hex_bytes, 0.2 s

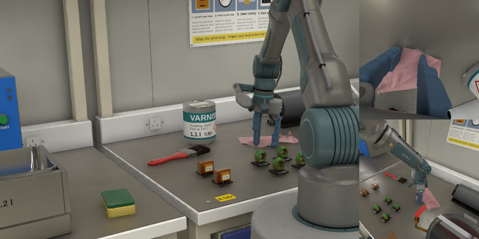R 242 477 1600, -9 100 4, -93 -9 37, 42. Camera 490, -1 24 97, 100 4 0

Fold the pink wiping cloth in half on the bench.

7FF7FF8007E380D80294B
